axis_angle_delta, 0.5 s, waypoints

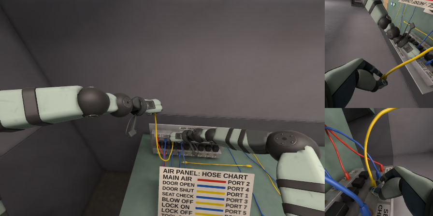R 582 -11 1036, 47 14 -87, -3 99 14, 1, tips 17 29 104, 14 49 104, 6 38 53, -9 36 46. L 518 87 1302, 64 14 -76, -37 92 -14, 3, tips 13 -29 105, 13 -50 105, 5 -38 53, -8 -36 47. Base. Camera 136 9 1598, 81 9 -57, 11 -99 0

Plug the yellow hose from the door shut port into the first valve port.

right position: 1.2 -0.1 0.1; rotation: 0.08 -0.76 -0.64 0.9; gripper: 0.0; thumb: 0.0 2.6 -1.3; index: 0.5 -2.4 -1.2; middle: 0.0 0.0 0.0; ring: 0.0 0.0 0.0
left position: 0.2 0.1 -0.1; rotation: 0.09 0.34 0.93 1.0; gripper: 0.0; thumb: 0.1 -1.2 -0.4; index: 0.2 1.2 -0.4; middle: 0.0 0.0 0.0; ring: 0.0 0.1 0.1
base: 0.0 0.0 0.0
